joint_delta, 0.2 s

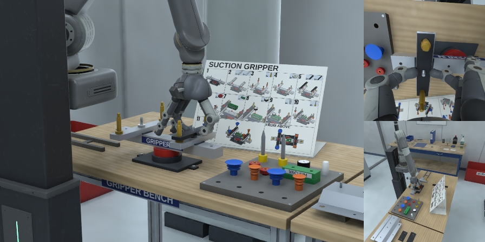R joints 63 24 19 140 -32 21 -112, 297 -244 107, 0 -1 -100, 8 100 -1, 25, tips 0 -26 157, 30 105 172, 0 22 159, -30 95 176. Torso joints 900. Base. Camera -1139 -1152 555, 81 53 -24, 55 -84 -1

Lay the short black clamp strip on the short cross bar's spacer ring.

R500500500500500500500502t500498500i500500501m500502500r500500500 B500500500
